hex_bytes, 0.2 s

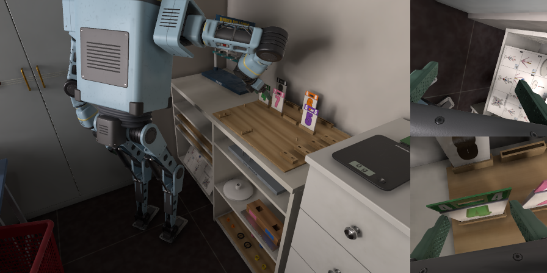R 281 584 1279, 56 77 31, 49 0 -87, 85. L -533 994 1411, 45 80 39, 72 -58 37, 110. Base. Camera 1435, -1 55 84, 100 3 0

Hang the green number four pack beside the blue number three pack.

800800800800800800976800800800800800800000800800800
